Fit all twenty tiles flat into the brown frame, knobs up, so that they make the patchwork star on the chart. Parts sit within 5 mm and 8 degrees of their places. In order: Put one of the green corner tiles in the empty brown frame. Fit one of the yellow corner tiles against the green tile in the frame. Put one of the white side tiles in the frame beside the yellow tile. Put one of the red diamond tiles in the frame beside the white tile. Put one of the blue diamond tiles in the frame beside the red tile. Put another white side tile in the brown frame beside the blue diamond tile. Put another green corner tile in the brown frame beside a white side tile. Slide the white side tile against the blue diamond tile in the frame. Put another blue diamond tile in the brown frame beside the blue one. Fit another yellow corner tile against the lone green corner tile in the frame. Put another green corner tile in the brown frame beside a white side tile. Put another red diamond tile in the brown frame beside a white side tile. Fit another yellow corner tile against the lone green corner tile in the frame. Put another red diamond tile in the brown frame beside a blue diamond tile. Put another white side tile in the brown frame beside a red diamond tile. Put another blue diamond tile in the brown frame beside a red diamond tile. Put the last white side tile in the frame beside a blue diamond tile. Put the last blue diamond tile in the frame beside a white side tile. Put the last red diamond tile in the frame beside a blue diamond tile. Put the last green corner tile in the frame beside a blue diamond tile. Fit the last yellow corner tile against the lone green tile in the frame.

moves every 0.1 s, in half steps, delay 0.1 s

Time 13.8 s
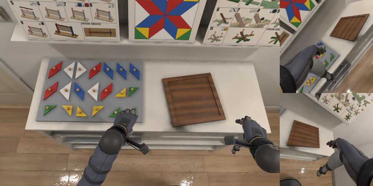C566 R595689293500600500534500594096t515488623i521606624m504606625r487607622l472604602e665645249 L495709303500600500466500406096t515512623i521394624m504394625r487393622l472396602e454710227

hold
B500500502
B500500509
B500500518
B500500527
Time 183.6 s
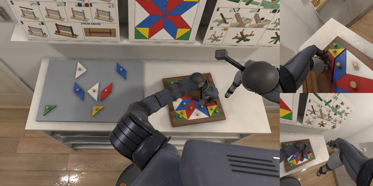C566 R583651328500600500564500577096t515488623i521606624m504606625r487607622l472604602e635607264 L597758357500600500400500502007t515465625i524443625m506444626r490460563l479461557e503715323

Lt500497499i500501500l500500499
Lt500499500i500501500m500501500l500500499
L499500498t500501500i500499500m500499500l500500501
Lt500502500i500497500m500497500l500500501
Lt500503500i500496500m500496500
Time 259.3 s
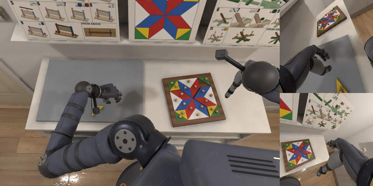C566 R584651328500600500564500577096t515488623i521606624m504606625r487607622l472604602e635607264 L468747348501600501408501461022t515472625i524435625m506434626r490460566l479461559e431688266

L418512471497506500500e521520481
L436514476e517518493
L454514484498504501500e510512496
L472512490
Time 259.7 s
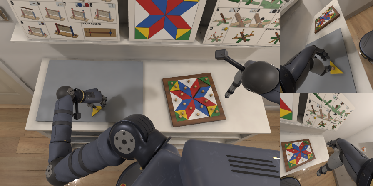C566 R583651328500600500564500577096t515488623i521606624m504606625r487607622l472604602e635607264 L451749342501600501406501465022t515472625i524435625m506434626r490460566l479461559e436693260

L488508495
L496506498498500501500
L498504501
hold
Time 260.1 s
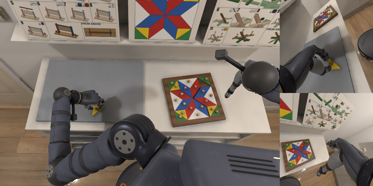C566 R583651328500600500564500577096t515488623i521606624m504606625r487607622l472604602e635607264 L448751341500600500406500466022t515472625i524435625m506434626r490460566l479461559e437694260

hold
hold
L500512497
L499524496t500495500i500504500m500505500
L497526497t500494500i500505500m500506500
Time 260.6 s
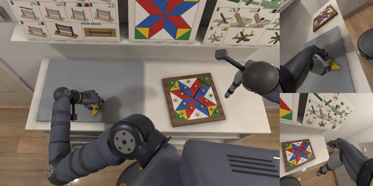C566 R583651328500600500564500577096t515488623i521606624m504606625r487607622l472604602e635607264 L448752341500600500406500466022t515472625i524435625m506434626r490460566l479461559e437694260

L497522500t500494500i500505500m500506500
L500512500t500495500i500505500m500506500
L500504500t500495500i500505500m500506500
Lt500499500i500505500m500504500
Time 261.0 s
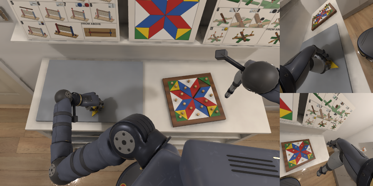C566 R583651328500600500564500577096t515488623i521606624m504606625r487607622l472604602e635607264 L448757341500600500406500466010t515466625i524441625m506441626r490460566l479461559e438696261

Lt500498499i499502500m500502499
L500498500t500495498i499501499m500502498r500500499l500500499
L502492499r500499498l500500498
L503482500t500496499
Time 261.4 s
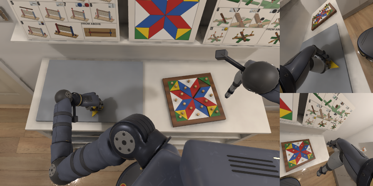C566 R583651328500600500564500577096t515488623i521606624m504606625r487607622l472604602e635607264 L448757341500600500406500466007t515465625i524443626m506444626r490460566l479461559e438696261

L503472500r500499498
L506466500500498500500
L520468504500494500500
L535476509500488500500
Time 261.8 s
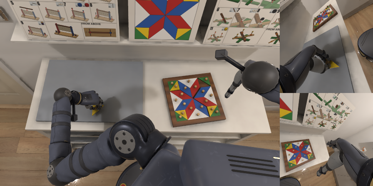C566 R583651328500600500564500577096t515488623i521606624m504606625r487607622l472604602e635607264 L448752341500600500406500465006t515464624i524442625m506444625r490459563l479461557e437694260

L556486518500482500500
L574496523500476500500
L590500527500472500500
L602498531502468499500
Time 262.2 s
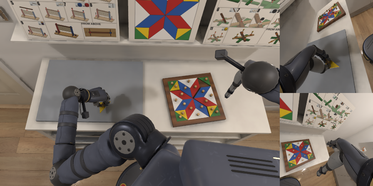C566 R583651328500600500564500577096t515488623i521606624m504606625r487607622l472604602e635607264 L460748345500600500412500453006t515464624i524442625m506444625r490459563l479461557e440697258

L601498533502466499500
L599498533500466500500e551550516
L596498530500468500500e561554521
L596500530500468500500e562550522
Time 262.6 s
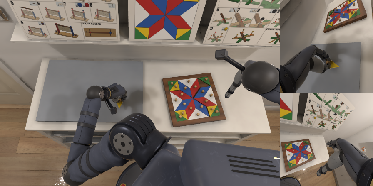C566 R583651328500600500564500577096t515488623i521606624m504606625r487607622l472604602e635607264 L482748352500600500426499432006t515464624i524442625m506444625r490459563l479461557e449706261

L595498529500466500500e549538529
L596496527502466499500e540532537
L595496526502468499500e546532540
L595494526500468500500e552532547
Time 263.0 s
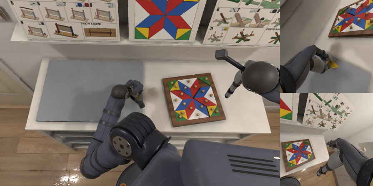C566 R584651328500600500564500577096t515488623i521606624m504606625r487607622l472604602e635607264 L504748358500600500446500416006t515464624i524442625m506444625r490459563l479461557e460715267

L596498527500466500500e558530553
L597502529500466500500e554524562
L600502529500466500500e564520564
L599500528500466500500e568516568
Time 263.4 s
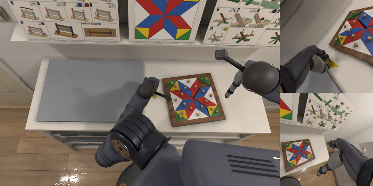C566 R584651328500600500564500577096t515488623i521606624m504606625r487607622l472604602e635607264 L525747364500600499469500405006t515464624i524442625m506444625r490459563l479461557e472722280

L599498528500468500500e568510574
L596498530501468502500e572504575
L597500529500466500500e575494576
L600504526502466499500e574486578
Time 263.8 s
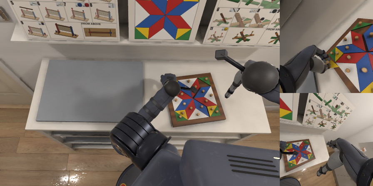C566 R583651328500600500564500577096t515488623i521606624m504606625r487607622l472604602e635607264 L547747371500600500494500400006t515464624i524442625m506444625r490459563l479461557e488724296

L602504525502468499500e579478580
L602502525499468498500e586468576
L600502526499468498500e600462562
L597504529500468500500e611460538
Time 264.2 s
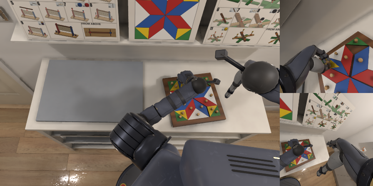C566 R583651328500600500564500577096t515488623i521606624m504606625r487607622l472604602e635607264 L570748377500600500519500402006t515464624i524442625m506444625r490459563l479461557e506719313

L589500525500470500500
L578496519502472499500
L563498514502478499500
L547504512500486500500e557460516
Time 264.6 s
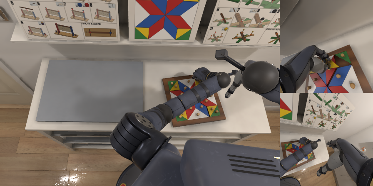C566 R584651328500600500564500577096t515488623i521606624m504606625r487607622l472604602e635607264 L590749383500600500542500409006t515464624i524442625m506444625r490459563l479461557e530710319

L528510507500490500500e531470518
L514514504e513482512
L506518500
L498518501
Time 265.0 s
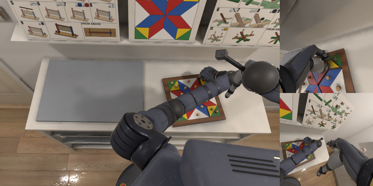C566 R584651328500600500564500577096t515488623i521606624m504606625r487607622l472604602e635607264 L597751384500600500549500413006t515464624i524442625m506444625r490459563l479461557e539703322

L499516498
L499512498e497500505
Le495498510
L498502501
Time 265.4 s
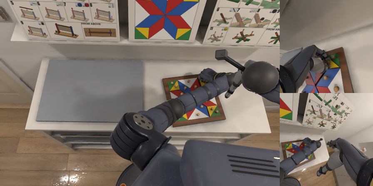C566 R584651328500600500564500577096t515488623i521606624m504606625r487607622l472604602e635607264 L597754384500600500549500413006t515464624i524442625m506444625r490459563l479461557e539703322

hold
hold
hold
L497500500
L496502498500502500500
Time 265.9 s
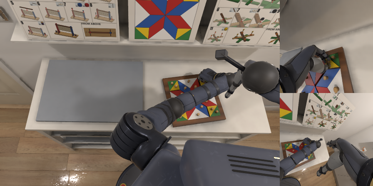C566 R584651328500600500564500577096t515488623i521606624m504606625r487607622l472604602e635607264 L597754384500600500549500413006t515464624i524442625m506444625r490459563l479461557e538703323

L496506498
L497508500
L500508500
L502510499
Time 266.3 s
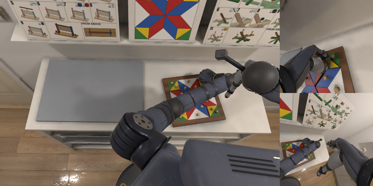C566 R583651328500600500564500577096t515488623i521606624m504606625r487607622l472604602e635607264 L596756384500600500548500412006t515464624i524442625m506444625r490459563l479461557e537703323

L502508499
L500504500
L501502502
L503500503
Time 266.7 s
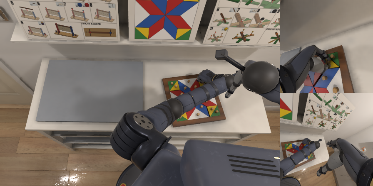C566 R584651328500600500564500577096t515488623i521606624m504606625r487607622l472604602e635607264 L596757384500600500548500412006t515464624i524442625m506444625r490459563l479461557e538703323

hold
Lm500501500l500500499
Lt500499500i500501500
Lt500501500i500499500m500499500l500500501
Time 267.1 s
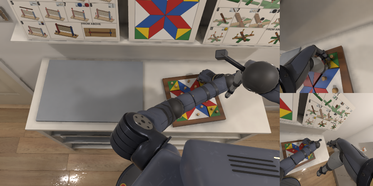C566 R584651328500600500564500577096t515488623i521606624m504606625r487607622l472604602e635607264 L597757385500600500548500412006t515464624i524442625m506444625r490459563l479461557e538703323

Lt500502500i500498500m500498500l500500501
Lt500503500i500496500m500496500
Lt500505500i500495500m500495500
Lt500505500i500495500m500493500r500500501l500500501
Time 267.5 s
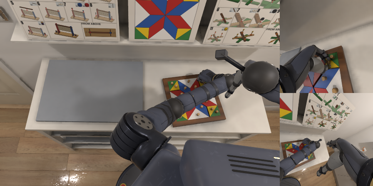C566 R584651328500600500564500577096t515488623i521606624m504606625r487607622l472604602e635607264 L597757385500600500548500412011t515466625i524440625m506441626r490459563l478461558e538703323

Lr500500502
Ll500500501
Ll501500501
Lr500501501
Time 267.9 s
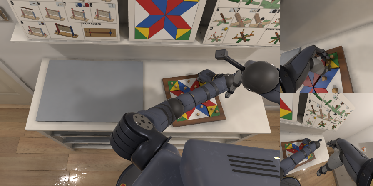C566 R584651328500600500564500577096t515488623i521606624m504606625r487607622l472604602e635607264 L597757385500600500548500412021t515471625i524435625m506435626r491459565l479461559e538703323

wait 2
L500492500
L500484500
L498476501
L496470498500502500500
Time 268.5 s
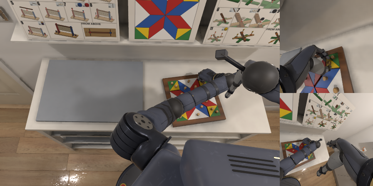C566 R584651328500600500564500577096t515488623i521606624m504606625r487607622l472604602e635607264 L597755385500600500548500412021t515471625i524435625m506435626r491460566l479461559e538703323

L485464486500508500500e468516506
L473462476500514500500
L464472468500520500500
L460484466500522500500t500504500i500496500m500497500
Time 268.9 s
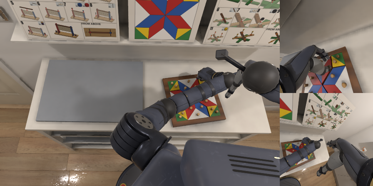C566 R584651328500600500564500577096t515488623i521606624m504606625r487607622l472604602e635607264 L593747381500600500541500409022t515471625i524435625m506435626r491460566l479461559e531706324

L453486462498524501500t500509500i500491500m500492500
L449480454498528501500t500503500i500497500m500497500
L446478451500530500500t500509500i500492500m500491500
L446476451500532500500t500503500i500498500m500497500e414516496
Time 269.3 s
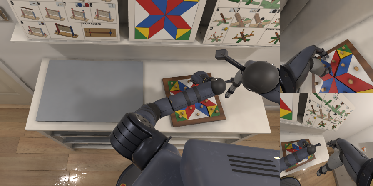C566 R584651328500600500564500577096t515488623i521606624m504606625r487607622l472604602e635607264 L582743372500600500522500402033t515477625i524429625m506429626r491460566l479461559e515714321

L442474450498532501500t500511500i500490500m500490500e412508497
L440474447498534501500t500502500i500498500m500499500e412504494
L443478444498534501500t500509500i500491500m500491500e411502493
L444480443499534498500t500502500i500498500m500498500e413496492
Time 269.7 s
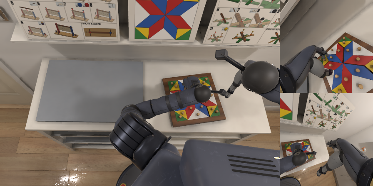C566 R583651328500600500564500577096t515488623i521606624m504606625r487607622l472604602e635607264 L569738360500600501496501400048t515485625i524422626m506422626r491460566l479461559e496716320

L443480444499534498500t500510500i500490500m500490500e410488491
L441480448498532501500t500516500i500484500m500485500e410478494
L444480451498530501500t500523498i500478499m500477499
L449482454500528500500
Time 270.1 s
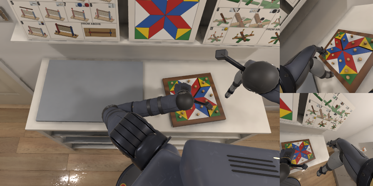C566 R583651328500600500564500577096t515488623i521606624m504606625r487607622l472604602e635607264 L556733348500600500471500404077t515499625i524407626m506407626r491460566l479461559e475714318

L453482459500526500500i499492498
L457482460498524501500m500497500
L467488468498518501500
L484494485497510500500i500499500
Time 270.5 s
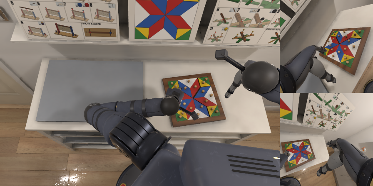C566 R583651328500600500564500577096t515488623i521606624m504606625r487607622l472604602e635607264 L546729339500600501453500412096t515512623i523395624m506394625r491460566l479461559e458706317

hold
L501500502500500500500
hold
hold
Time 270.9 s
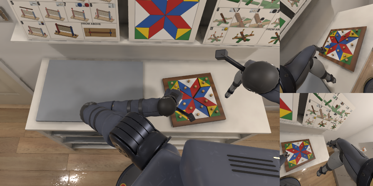C566 R584651328500600500564500577096t515488623i521606624m504606625r487607622l472604602e635607264 L545729338500600500451500413096t515512623i523394624m506394625r491460566l479461559e455704317

hold
hold
hold
hold
hold
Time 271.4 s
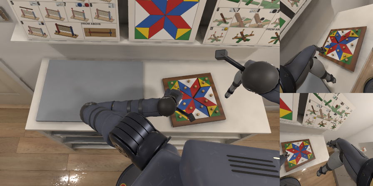C566 R583651328500600500564500577096t515488623i521606624m504606625r487607622l472604602e635607264 L545729338500600500451500413096t515512623i523394624m506394625r491460566l479461559e455704317

hold
hold
hold
hold
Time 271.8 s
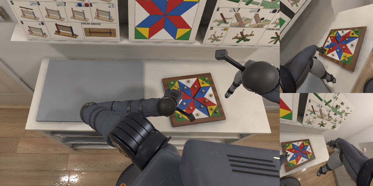C566 R583651328500600500564500577096t515488623i521606624m504606625r487607622l472604602e635607264 L545729338500600500451500413096t515512623i523394624m506394625r491460566l479461559e455704317

hold
hold
hold
hold
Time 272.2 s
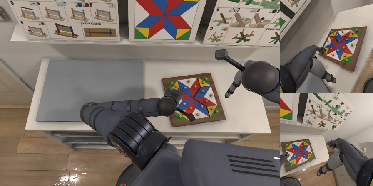C566 R583651328500600500564500577096t515488623i521606624m504606625r487607622l472604602e635607264 L545729338500600500451500413096t515512623i523394624m506394625r491460566l479461559e455704317

done
